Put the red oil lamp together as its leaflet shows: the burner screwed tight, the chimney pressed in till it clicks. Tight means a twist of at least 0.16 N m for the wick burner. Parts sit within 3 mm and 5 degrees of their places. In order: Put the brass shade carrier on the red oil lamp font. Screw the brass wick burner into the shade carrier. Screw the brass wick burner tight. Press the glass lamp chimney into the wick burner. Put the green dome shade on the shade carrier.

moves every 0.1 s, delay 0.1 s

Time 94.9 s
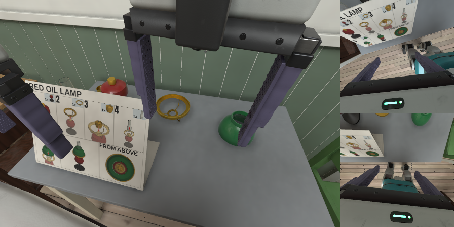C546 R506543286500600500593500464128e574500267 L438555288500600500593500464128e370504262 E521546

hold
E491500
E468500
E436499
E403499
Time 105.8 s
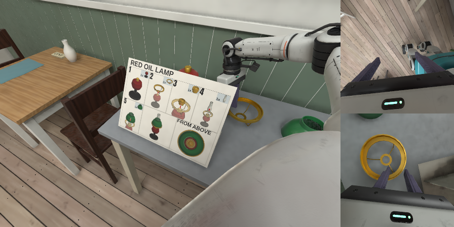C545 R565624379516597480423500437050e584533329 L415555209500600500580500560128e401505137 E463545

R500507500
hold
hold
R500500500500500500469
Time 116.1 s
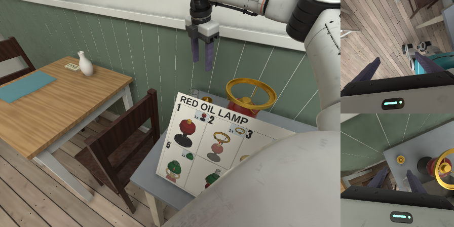C545 R531583399514598511555502417071e569519333 L415555209500600500580500560128e401505137 E463545

R521551504494483507500
R521550504493482507500
R517547503494484506500
R513544502495487504500
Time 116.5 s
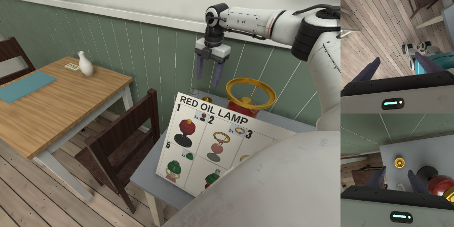C545 R540605401502600503574500433080e574529333 L415555209500600500580500560128e401505137 E463545

R509537501497492502500
R504530501498496501500
R501520500
R500512500
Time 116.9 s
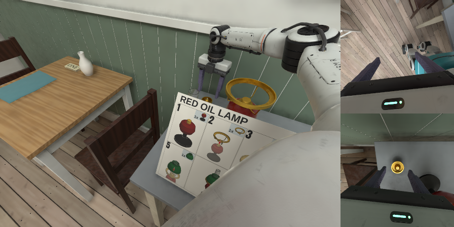C545 R542619401500600499580500439080e572535334 L415555209500600500580500560128e401505137 E463545

R500505500
hold
hold
R501504500
R501510500501500500497
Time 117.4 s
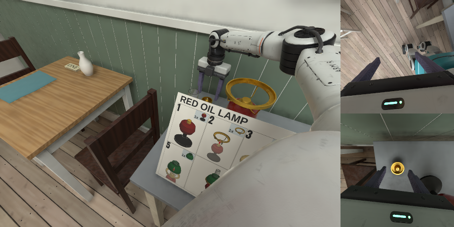C545 R542620401500600500579500439080e571536334 L415555209500600500580500560128e401505137 E463545

R500517500501500500507
R500521499500500500490
R500521500
R500517500500500500491
